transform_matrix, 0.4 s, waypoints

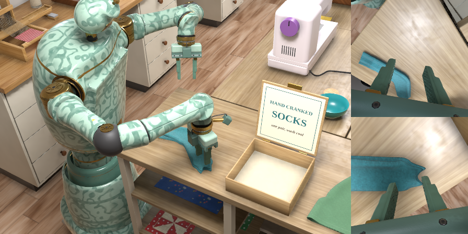R 581 -194 909, -1 0 -100, 76 -66 -1, 41. L 421 128 990, 7 -34 -94, 93 37 -7, 46. Base. Camera 931 -1200 1945, -31 71 -63, 94 34 -8
right matrix: 0.655 0.756 -0.008 0.581 0.756 -0.655 0.000 -0.194 -0.005 -0.006 -1.000 0.909; gripper: 0.041
left matrix: -0.371 0.926 0.066 0.421 0.864 0.370 -0.342 0.128 -0.341 -0.070 -0.938 0.990; gripper: 0.046
base: 0.000 0.000 0.000

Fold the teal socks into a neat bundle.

right matrix: 0.809 0.586 -0.040 0.583 0.587 -0.807 0.058 -0.197 0.001 -0.071 -0.997 0.901
left matrix: -0.034 0.999 0.009 0.444 0.908 0.035 -0.416 0.190 -0.417 -0.006 -0.909 0.995
